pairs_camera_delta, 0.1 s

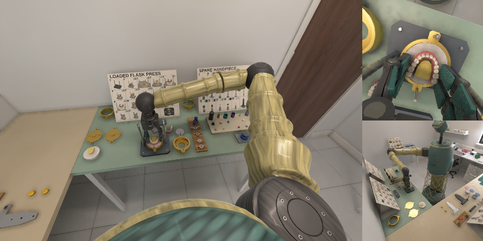R -145 90 766, 1 72 70, -99 11 -10, 54. Base. Head -33 44. Camera 1444, 0 -72 -70

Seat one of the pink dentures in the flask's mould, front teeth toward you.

position x=+0 y=+3 z=+2 rotation rx=+0.0 ry=+0.0 rz=+0.0 grip=-10 | base forward=+0 left=+0 turn_left=+0.0 | head pan=+0.1 tilt=+0.0
